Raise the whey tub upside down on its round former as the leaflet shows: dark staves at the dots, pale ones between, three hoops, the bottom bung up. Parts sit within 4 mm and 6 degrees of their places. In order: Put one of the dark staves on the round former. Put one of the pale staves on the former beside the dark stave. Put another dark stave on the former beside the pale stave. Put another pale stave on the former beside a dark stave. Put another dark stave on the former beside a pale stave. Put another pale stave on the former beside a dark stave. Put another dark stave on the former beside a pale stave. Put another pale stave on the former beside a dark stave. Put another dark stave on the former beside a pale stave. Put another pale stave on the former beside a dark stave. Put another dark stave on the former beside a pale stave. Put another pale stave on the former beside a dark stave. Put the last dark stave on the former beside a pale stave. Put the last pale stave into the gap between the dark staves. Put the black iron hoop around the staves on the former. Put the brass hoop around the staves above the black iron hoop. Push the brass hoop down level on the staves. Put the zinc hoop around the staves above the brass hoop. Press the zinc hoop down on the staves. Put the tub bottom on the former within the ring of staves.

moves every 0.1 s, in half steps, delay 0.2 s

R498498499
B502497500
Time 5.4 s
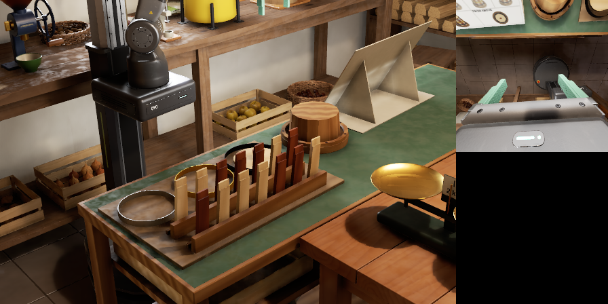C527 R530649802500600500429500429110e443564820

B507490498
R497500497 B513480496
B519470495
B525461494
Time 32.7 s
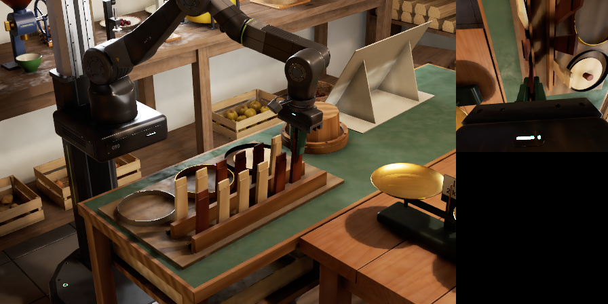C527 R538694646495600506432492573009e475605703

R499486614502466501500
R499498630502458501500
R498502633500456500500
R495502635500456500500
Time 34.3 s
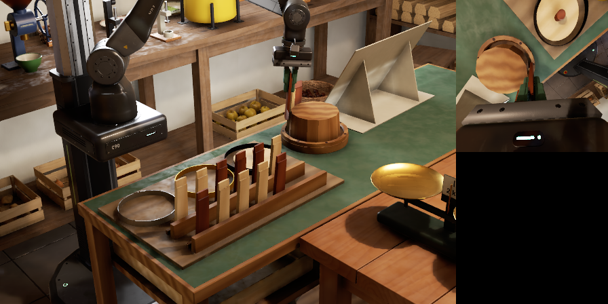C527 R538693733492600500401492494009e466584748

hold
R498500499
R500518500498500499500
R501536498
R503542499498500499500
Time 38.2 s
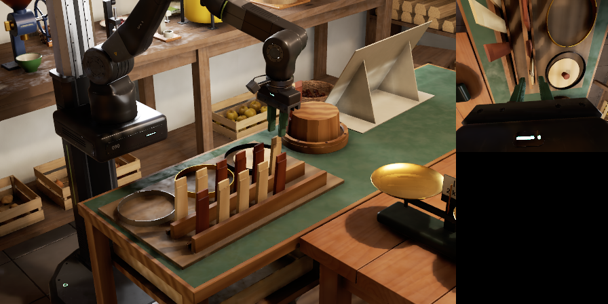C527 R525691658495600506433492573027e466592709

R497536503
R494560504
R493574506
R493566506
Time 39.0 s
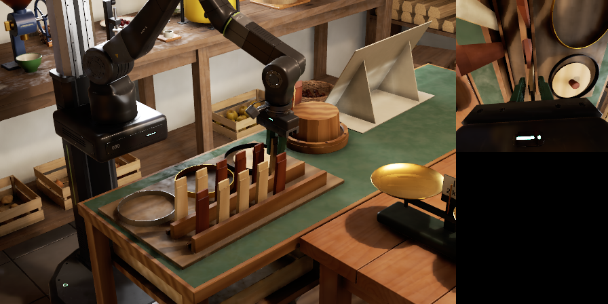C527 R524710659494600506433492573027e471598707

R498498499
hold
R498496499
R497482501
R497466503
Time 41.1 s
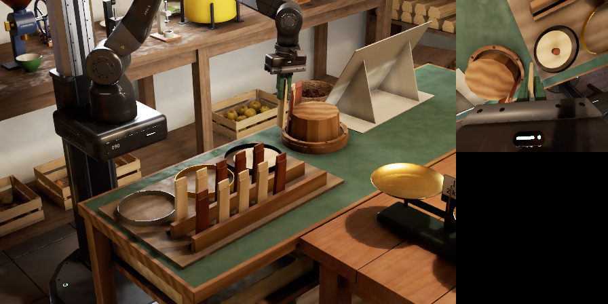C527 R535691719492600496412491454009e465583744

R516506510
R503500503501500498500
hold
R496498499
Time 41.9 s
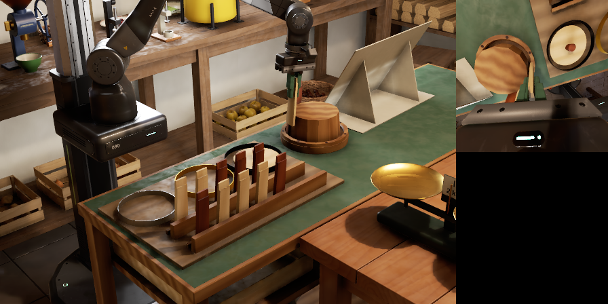C527 R540693724493600496413492452009e468585745

R504544501
R504540501
R499532502
R497524501
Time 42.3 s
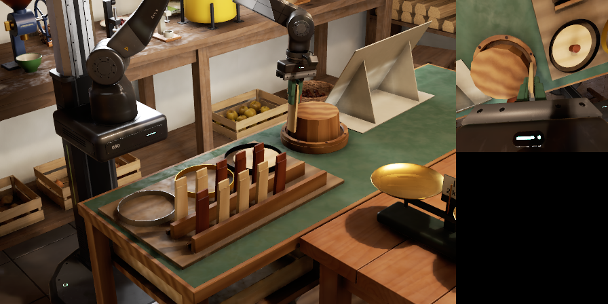C527 R541701724492600496413491452009e473589745

R497514501
R498508499500500500518
R498502499
hold
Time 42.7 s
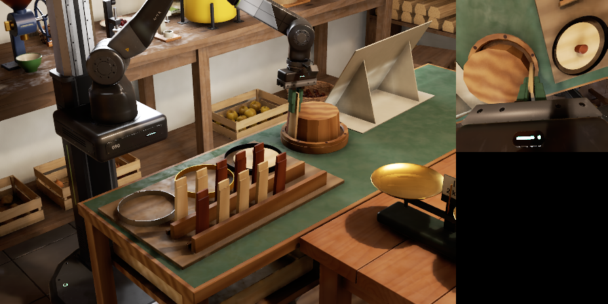C527 R541706724493600496413492452009e475591745

hold
R497500501
hold
R497496501
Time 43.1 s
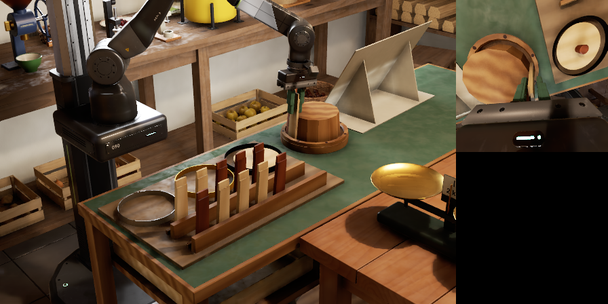C527 R542706724493600496413491452027e475591745

R498482499
R500464500
R501440503
R503422503
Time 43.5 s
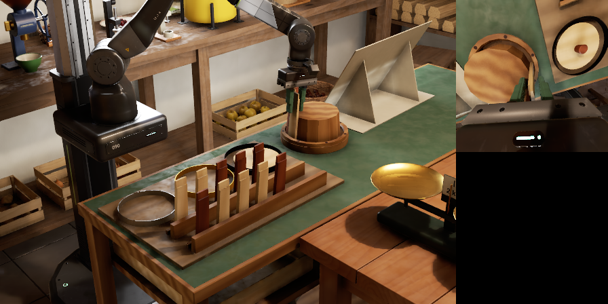C527 R542703724493600496413492452027e473590745

R501418496500502500500
R495430485500504500500
R486454463500512500500
R477476440500522500500
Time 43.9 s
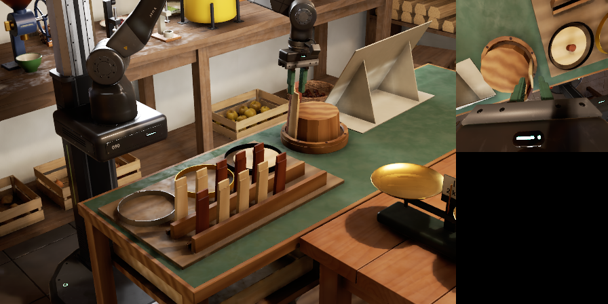C527 R542687723493600496412492453027e467584745

R465496415500540500500
R459504398500556500500
R454504387500564500500
R454504387500566500500
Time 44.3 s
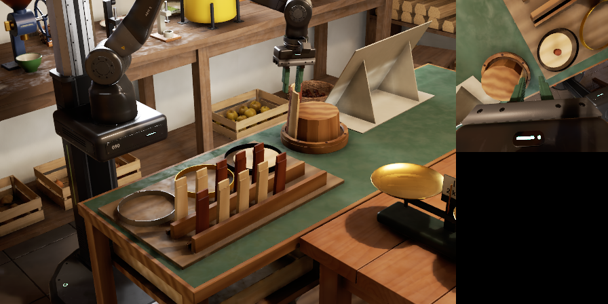C527 R537685709492600498404492474027e465583740

R454506387500566500500
R455506385500566500500
R455506385498566499500
R454506387498564499500
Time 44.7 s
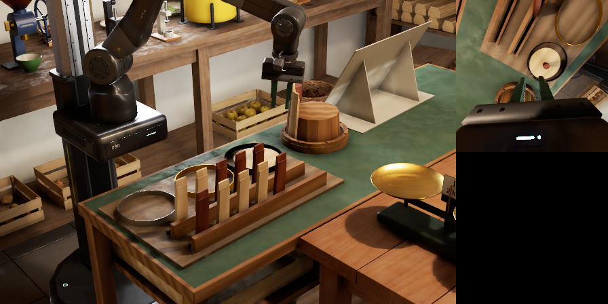C527 R527686682492600503405492528027e462584724

R456504388500560500500
R458504393500554500500
R463506410499536502500
R472506432497518501500
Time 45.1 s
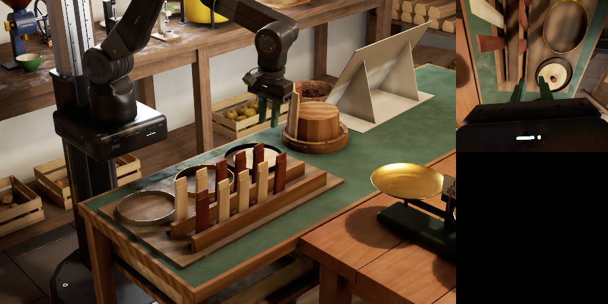C527 R518688657494600506427491567027e461588710

R481514459498506499500
R488518481
R496512494
R498504499
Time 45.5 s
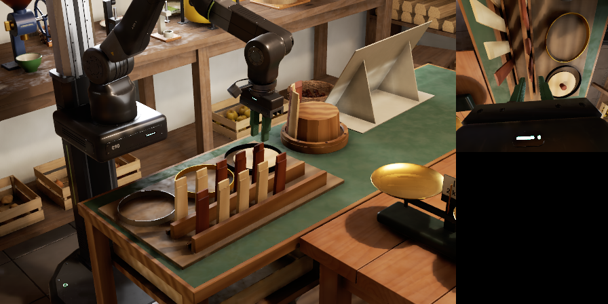C527 R514690647495600507433491573027e460590705

hold
hold
R497516503
R497536503
R494560504
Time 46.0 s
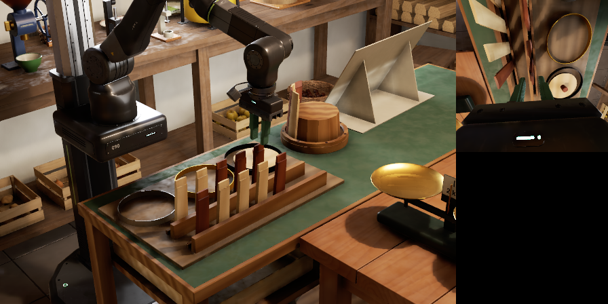C527 R513692647495600506432492573027e461591704

R493572506
R493566506
R497544503500500500473
R497522503
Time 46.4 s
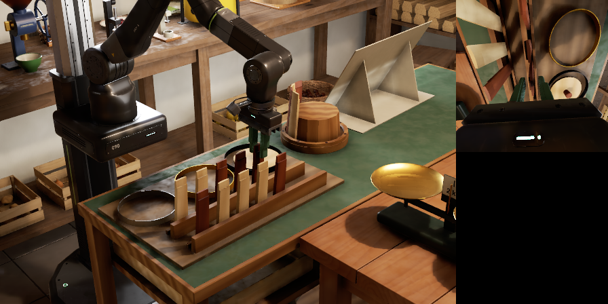C527 R513705648494600506432491573027e465596701

R497506501
hold
hold
hold
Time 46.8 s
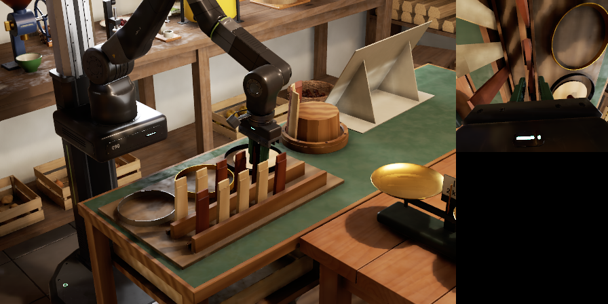C527 R512710648494600506432491573015e466597700

R497494501
R497480501
R499462502
R501436504
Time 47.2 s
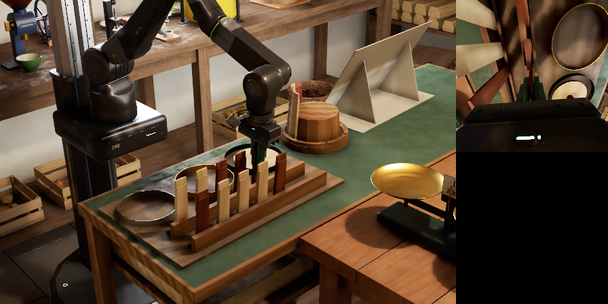C527 R512709648494600506432491573009e465596701

R503422514500496500500
R513434535500484500500
R522456555500470500500
R531478573500448500500
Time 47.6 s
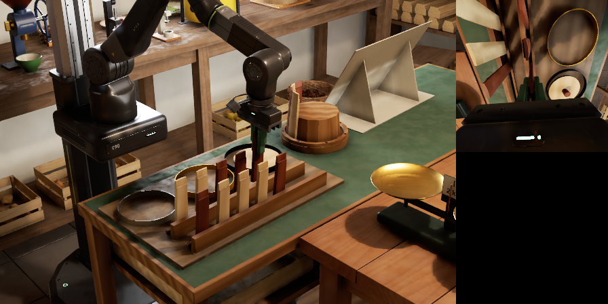C527 R513696650494600506431492571009e461590706

R534490583500428500500
R536496588500416500500
R537496590500412500500
R538496593500410500500
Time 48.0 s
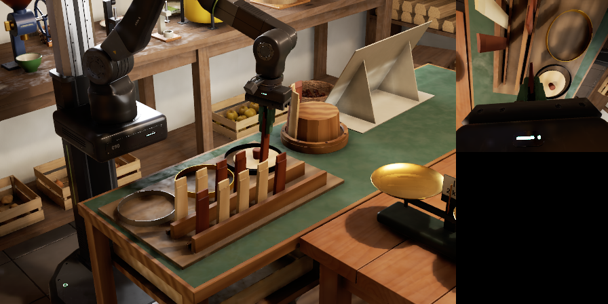C527 R520692666492600503407492536009e463587717

R540496595502410501500
R540494594502410501500
R539496591500412500500
R539498591501418498500
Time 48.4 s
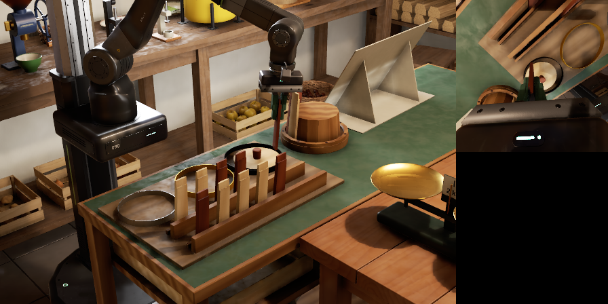C527 R529691686492600497405491469009e465585728

R540498589503428499500
R543504586502452501500
R544510582500474500500
R536510564
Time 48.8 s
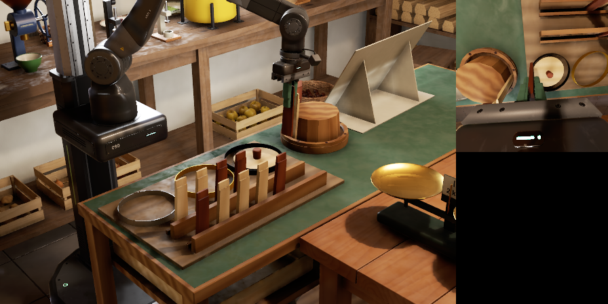C527 R538691705494600494437492423009e468585738

R525508541
R512502519
hold
hold
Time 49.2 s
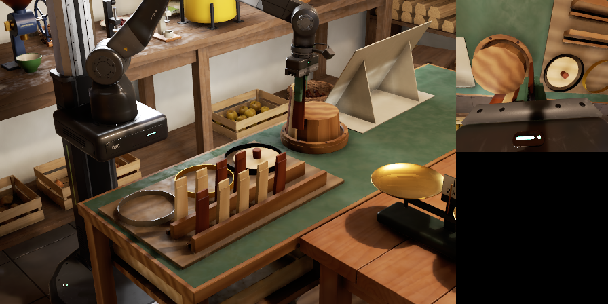C527 R546693717495600493442491419009e472588743

hold
R498502499
R501506498501498498500
R503518499
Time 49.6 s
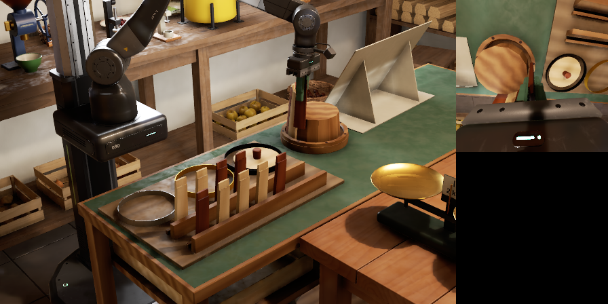C527 R546693718495600493442492419009e472588743

R499530502
R499538504
R499538504
R499532504
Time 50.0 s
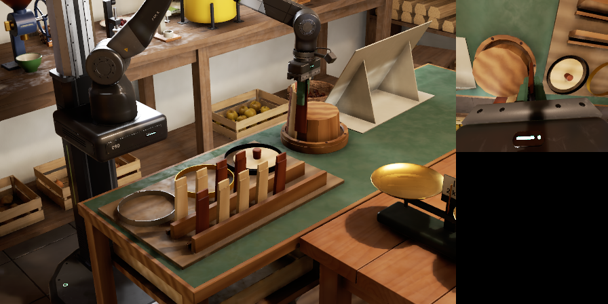C527 R547699718496600493443492418009e475591743

R499524502
R497514501
R497508501500500500518
R498502499
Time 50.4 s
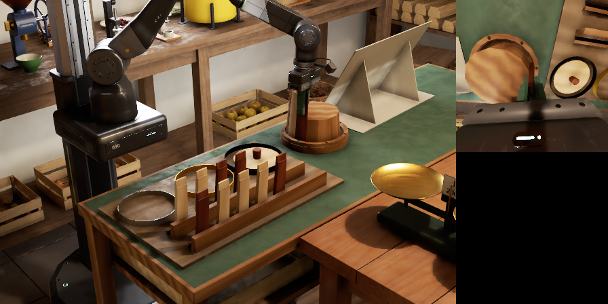C527 R547705718496600493443492418009e477593743

R498500499
hold
hold
hold
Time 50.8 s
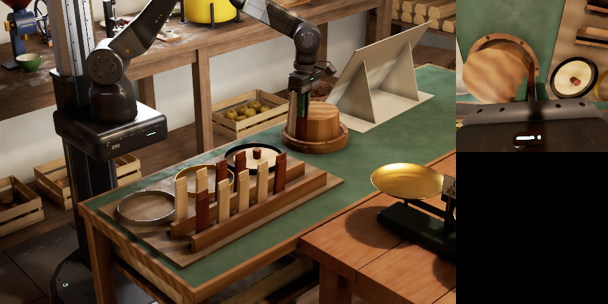C527 R547706718495600493443492418025e478594743

R497494501
R497482501
R499462502
R501436504
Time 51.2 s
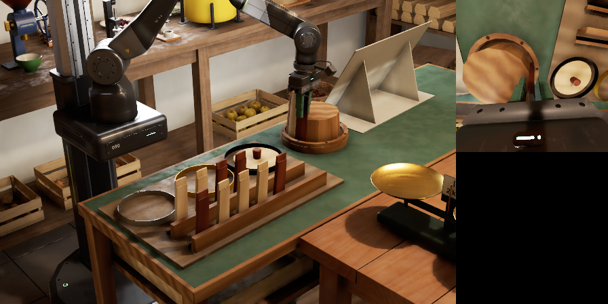C527 R547705718495600493443492418027e477593743

R501418504
R497418497500502500500
R492432482500506500500
R482458455500514500500
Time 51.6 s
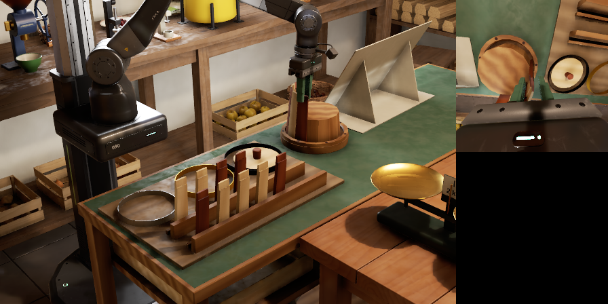C527 R548690719496600493443492418027e471588743

R475480429500526500500
R465496404500546500500
R460502387500562500500
R457506380500572500500
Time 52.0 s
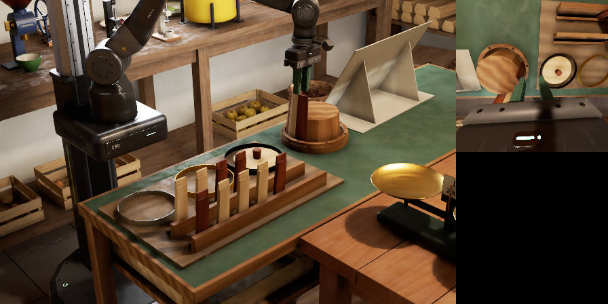C527 R543684704495600494427492432027e468586737

R457506380500576500500
R457504380500576500500
R457504380500574500500
R457504378498574499500
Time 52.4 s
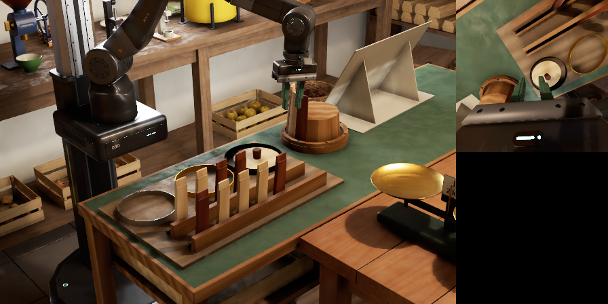C527 R534686678492600499402492481027e467588723

R457504380499576502500
R459504380499576502500
R459506380500574500500
R459506380498566499500
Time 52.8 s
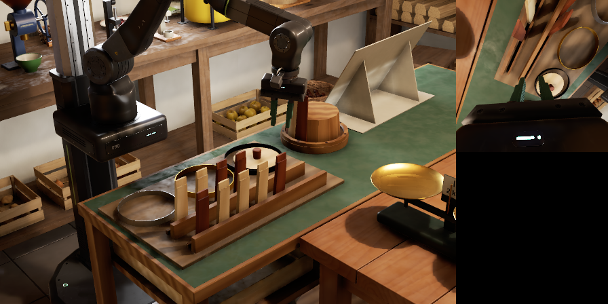C527 R526687652492600504407491536027e466594708

R461504386498558499500
R467504403500538500500
R473506424500518500500
R481512453498506499500
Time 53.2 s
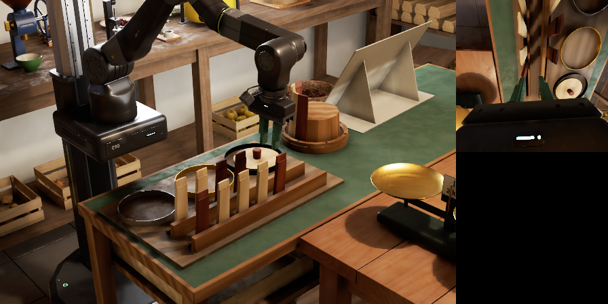C527 R518688628494600507430491571027e465602693

R489518479498502499500
R496512494
hold
hold
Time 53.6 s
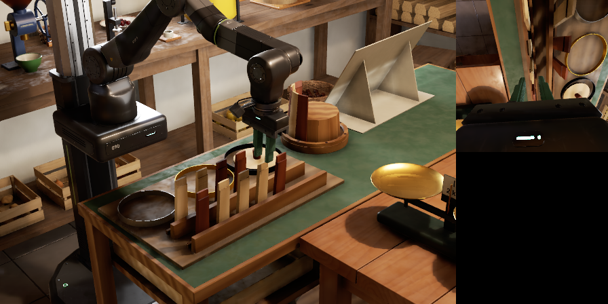C527 R515691621495600507432492573027e465606689

hold
hold
R499500502
R499500504
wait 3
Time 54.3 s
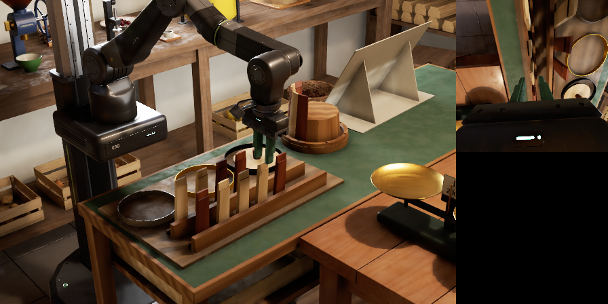C527 R515692621495600506432492573027e465606689

R497514501
R497534503
R493560506499500502500
R493572506
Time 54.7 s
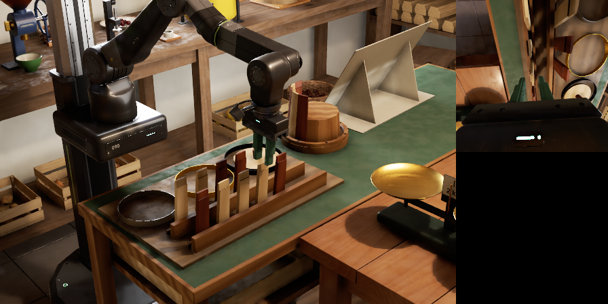C527 R515695621495600506432492573027e466607688

R495564507
R496546505500500500473
R497520503
R497506501
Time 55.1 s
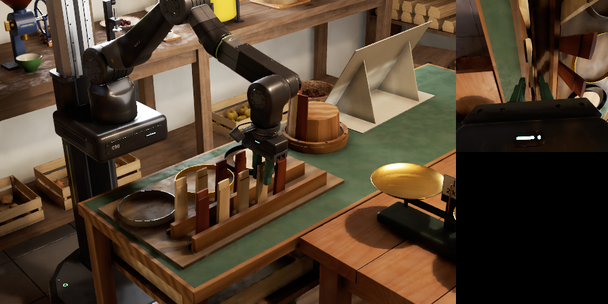C527 R515709622494600506432491573027e468611686

hold
hold
hold
R499496502
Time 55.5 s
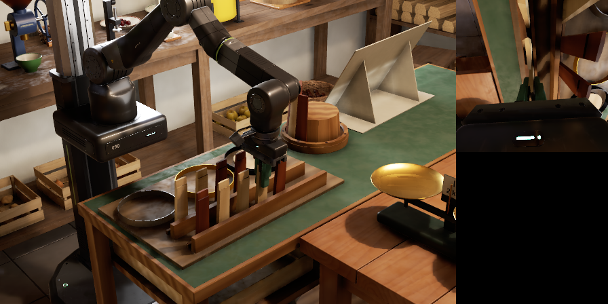C527 R514710622494600506432491573009e468611686

R499482502
R497464503
R490440511
R484426522
R480422542500488500500
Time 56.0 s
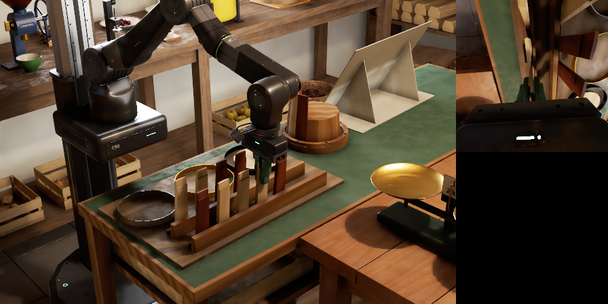C527 R514705623494600506432491573009e466607688

R484432560500474500500
R503452573500456500500
R524474579500440500500
R543490586502426501500
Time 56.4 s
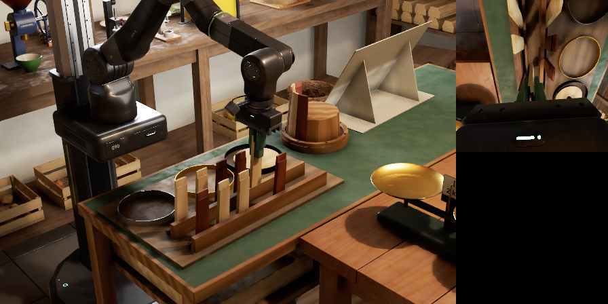C527 R511690633494600505423492563009e461595698

R551498589502418501500
R554502590500414500500
R554502592500414500500
R554502592500414500500
